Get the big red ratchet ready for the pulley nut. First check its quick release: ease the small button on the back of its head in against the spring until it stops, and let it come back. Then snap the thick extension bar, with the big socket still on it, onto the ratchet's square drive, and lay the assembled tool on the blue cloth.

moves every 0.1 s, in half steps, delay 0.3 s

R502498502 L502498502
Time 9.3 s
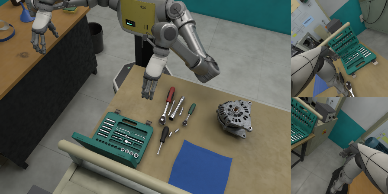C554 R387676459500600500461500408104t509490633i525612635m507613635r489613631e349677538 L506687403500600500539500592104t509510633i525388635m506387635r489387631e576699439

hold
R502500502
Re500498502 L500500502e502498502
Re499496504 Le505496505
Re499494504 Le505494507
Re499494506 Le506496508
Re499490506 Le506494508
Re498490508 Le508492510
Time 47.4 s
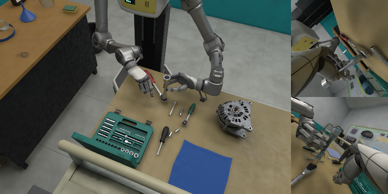C554 R505726423532584456544445429033t513517634i516585635m507547580r489543571e433729532 L529720428409500459541494409009t517462634i524436635m506437634r488439631e603721508

L500502502t497484495
Lt497484494
Lt497484494
Lt497484494
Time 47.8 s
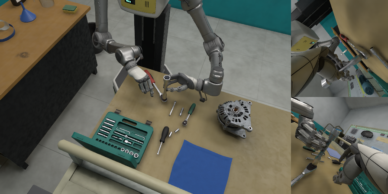C554 R505726423532584456544445429033t513517634i516585635m507547580r489543571e433729532 L529721428409500459541494409009t516462634i524437635m506437634r488439631e603721508

Lt497484494
Lt497484494
L499500504t497484494
L500502502t497484495e503496497
L500504502t497484495
L500506502t496484495
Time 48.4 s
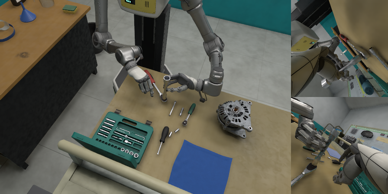C554 R505726423532584456544445429033t513517634i516585635m507547580r489543571e433729532 L529721428409500459541494409009t517462634i524437635m506437634r488439631e603721508

L497506503t496484494
L497506503t496484494
L499506504t496484494
L500506502t496484494
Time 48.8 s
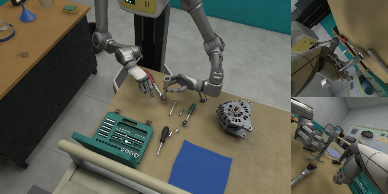C554 R505726423532584456544445429033t513517634i516585635m507547580r489543571e433729532 L529723428409500459541494409009t516462634i524437635m506437634r488439631e603721508

L500506502t496483494i500507498r500501500
Lt496483494
L499500504t496483494
L499494504t496483495
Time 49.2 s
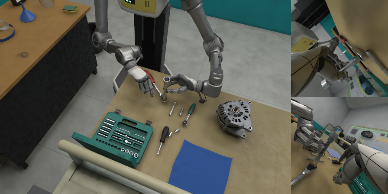C554 R505726423532584456544445429033t513517634i516585635m507547580r489543571e433729532 L529724428409499459541494409009t516463634i524437634m506438634r488440631e603721508

L500490502t496483494
L500486502t496483495
Lt496483494i499508497m500506497r500502499
Lt496484494
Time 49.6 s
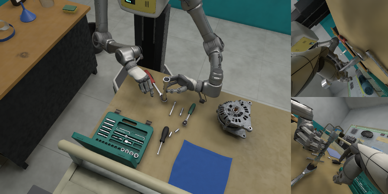C554 R505726423532584456544445429033t513517634i516585635m507547580r489543571e433729532 L529724428409500459541494409008t516462634i525437635m506438634r488440631e603721509

L499494504t495484494i498509497
Lt495484494m500506498
Lt495484494r500501500
Lt495484494
Lt495484494
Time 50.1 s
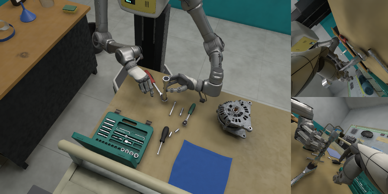C554 R505726423532584456544445429033t513517634i516585635m507547580r489543571e433729532 L529722428409500459540494409008t517461634i525437635m507438634r488440631e603721508

L500500502t495484494r500502499
L503506505t495484494m499506497
Lt495484494
Lt495484494r500501500
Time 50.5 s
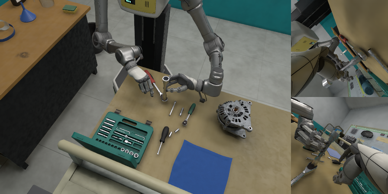C554 R505726423532584456544445429033t513517634i516585635m507547580r489543571e433729532 L529722428409500459541494409007t517461634i524437635m508438635r488440631e603721509

Lt495484494
Lt495484494
Lt495484494
Lt495484494
L499498504t495486495i500507498m499504498
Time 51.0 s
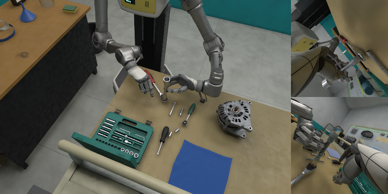C554 R505726423532584456544445429033t513517634i516585635m507547580r489543571e433729532 L529723428409500459541494409007t517461634i524437635m507438634r488441631e603721509

Lt498494498i500503499m500502499
Lt500501500i499500500m500499500r500499500
Li499499500
Li500499500m500499500r500498500
Lt500500499i500499500m500499500
Lt500502500i500497500m500497500r500497500
Lt499505500i500495500m500495500r500494500
Lt499505500m500495501r500491500
Li501497500m500496501
Lt500501500
hold
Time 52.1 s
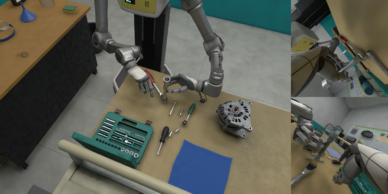C554 R505726423532584456544445429033t513517634i516585635m507547580r489543571e433729532 L529724428409500459541494409015t516466634i524434635m507435634r488437631e603721509

hold
L496498499500500498500
L490496498503500495500
L488494497504500493500
L490494498504500493500
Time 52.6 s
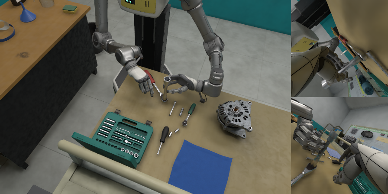C554 R505726423532584456544445429033t513517634i516585635m507547580r489543571e433729532 L529724428409500459541494409022t515469634i525431635m507431635r488430631e603721509

L494496501
hold
hold
R473492510e456492494 L500498502t500499500m500501500r500501500
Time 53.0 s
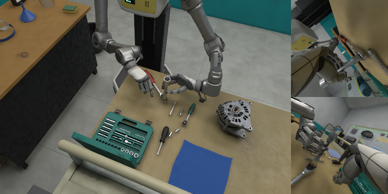C554 R505726423532584456544445429033t513517634i516585635m507547580r489543571e433729532 L527723427409505460540495409022t515469634i525431635m507431635r488430631e604720507

R445486516e423488497 Lt501496500i500503500m500504500r500504500
R419480522e397482501 Li500504500m500505500
R403478527e383474508 Lt501496500m500505500r500505500
R397476528e385470517 Lt501497500i500504500m500505500r500505500
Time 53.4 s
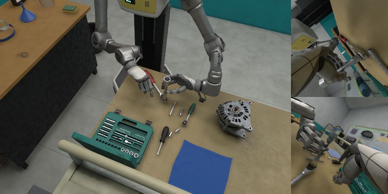C554 R501725424532584455544445429033t513517634i516585635m507547580r489543571e425728531 L527723427409505460540495409021t515468634i525431635m507431635r488430631e604720507

R397476530 Lt500497500i500504500m500505500r500505500
R395476529 Lt501497500i500504500m500505500r500505500
R395476529 L498498502500500498500t500501500i500504500m499500500r500505500
R395474529 L490496498504500491500t500495499i499502499m499502499r500503500
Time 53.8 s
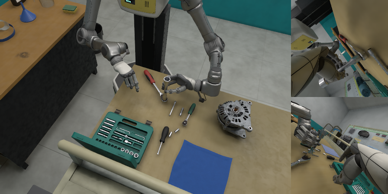C554 R484722429532583455544445429033t513517634i516585635m507547580r489543571e407724534 L527723427409505460540495409012t516464634i525435635m507437635r488436631e604720507

R395476529 L483494494508500483500t501487496i499505498m499504498
R395476527 L476492488512500474500t502479492i498509496m500506497r501503499
R400476526 L470492487513500468500t502482493i499509497r501504499
R415478523 L468494488514500466500t500488495m500504498
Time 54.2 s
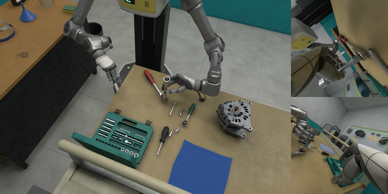C554 R462717434532583455544445429033t513517634i516585635m507547580r489543571e386717542 L526723427409508460540495408010t516464634i525438635m506439636r488440632e604719506

R434484520 L466496488516500465500t500490496m500502499r500502499
R462490512 L466498486516500465500t498510504i500497501m500497502r500500501
L468498487516500465500t499507504i500501502m500500503r500500501
L470502487516500465500t499504503i500501501m500501502
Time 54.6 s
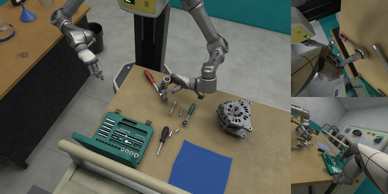C554 R441712439532583455544445429033t513517634i516585635m507547580r489543571e369705552 L520723424413531462539496408000t518452630i525442634m506444633r489444631e606714497

L470506487516500465500t500498501i500504500
L470508489516500465500t501496501i500504500
L470508489516500465500t501494498i499504499m500502499
L470512489516500467500t502485494i498510496m500505498
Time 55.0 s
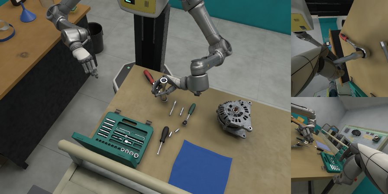C554 R436711440532584456544445429033t513517634i516585635m507547580r489543571e365702554 L514725421425557468538497407000t517458634i525442636m506444636r489444632e605707484

L472516489516500467500t502478490i497514494m500509497r500504500
L476516490516500465500t502479492
R500498502 L478516491516500465500t502481492
L479518491516500467500t502481492
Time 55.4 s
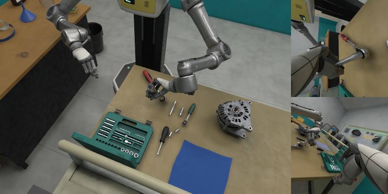C554 R436711441532584456544445429033t513517634i516585635m507547580r489543571e365702554 L508729418442578477537500407000t518454634i525444636m506446635r489444631e598701470

L479520491515500469500t502481492
L483518494513500470500t502481492
L485516494510500474500t502481492
L488514497510500476500t502481492
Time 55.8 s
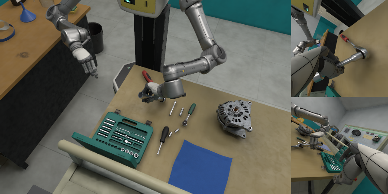C554 R436711440532584456544445429033t513517634i516585635m507547580r489543571e365702554 L504734416464592488537502407000t518453634i525444636m507448635r489448631e587697459

L490514498509500478500t502481492e460476470
L492512498508500481500t502481492e467472472
L494510499507500485500t502481492e470476477
L496506501505500487500t502481492e472480479
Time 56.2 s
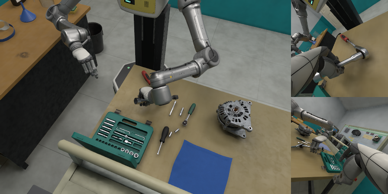C554 R436711440532584456544445429033t513517634i516585635m507547580r489543571e365702554 L501739415483599497538503407000t518453634i525444636m507448635r489448631e576694452

L496504501505500489500t502481492
L496504501504500491500t502481492e477482484
L496504499504500491500t502481492
L496504499504500491500t502481492
